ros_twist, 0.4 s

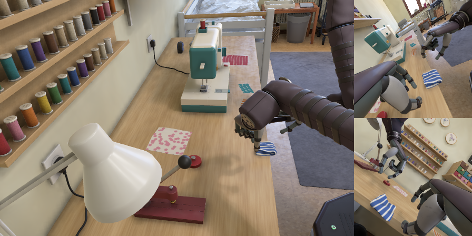R 523 -47 58, 67 4 -74, 74 6 67, 31, tips 15 9 139, 15 75 140, 7 35 80, -9 32 70, -22 31 62. L 610 97 85, -8 -11 -99, -20 98 -9, 11, tips 15 -22 140, 16 -61 141, 7 -35 80, -9 -32 70, -22 -32 63. Camera 677 841 674, 20 -81 -55, -98 -19 -8

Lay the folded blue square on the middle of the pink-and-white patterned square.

right_twist: {linear: {x: -0.009, y: 0.096, z: -0.057}, angular: {x: 0.01, y: -0.21, z: -0.15}}
right_gripper: {position: 0.031}
right_thumb: {thumb_x: 0.000, thumb_y: 0.000, thumb_z: 0.000}
right_index: {index_x: 0.000, index_y: 0.000, index_z: 0.000}
right_middle: {middle_x: 0.000, middle_y: 0.000, middle_z: 0.000}
right_ring: {ring_x: 0.000, ring_y: 0.000, ring_z: 0.000}
right_little: {little_x: 0.000, little_y: 0.000, little_z: 0.000}
left_twist: {linear: {x: 0.069, y: 0.189, z: 0.049}, angular: {x: -0.16, y: -0.22, z: 0.60}}
left_gripper: {position: 0.011}
left_thumb: {thumb_x: 0.000, thumb_y: 0.000, thumb_z: 0.000}
left_index: {index_x: 0.000, index_y: 0.000, index_z: 0.000}
left_middle: {middle_x: 0.000, middle_y: 0.000, middle_z: 0.000}
left_ring: {ring_x: 0.000, ring_y: 0.000, ring_z: 0.000}
left_little: {little_x: 0.000, little_y: 0.000, little_z: 0.000}
